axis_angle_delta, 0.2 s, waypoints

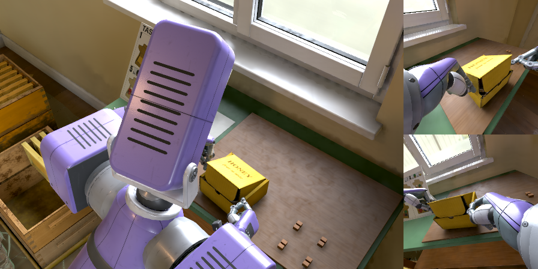R 344 46 85, 12 78 -62, 99 -15 0, 0, tips 33 79 94, 28 107 124, 5 40 64, -10 37 59. L 410 206 96, -16 -44 -88, -94 35 0, 0, tips 9 -51 121, 19 -41 122, 6 -45 63, -10 -43 56. Base. Camera -141 -379 1071, 47 51 -72, 74 -67 0

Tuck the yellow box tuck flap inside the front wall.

right position: 0.0 0.6 -0.4; rotation: 0.86 -0.27 0.42 0.1; thumb: -0.1 -0.1 0.1; index: 0.1 0.3 -0.2; middle: 0.0 0.0 0.0; ring: 0.0 0.0 0.0
left position: 0.0 -0.6 -0.2; rotation: -0.75 -0.37 0.54 0.1; thumb: 0.8 -1.2 -0.4; index: 0.2 1.0 -0.5; middle: 0.0 0.0 0.0; ring: 0.0 0.0 0.0
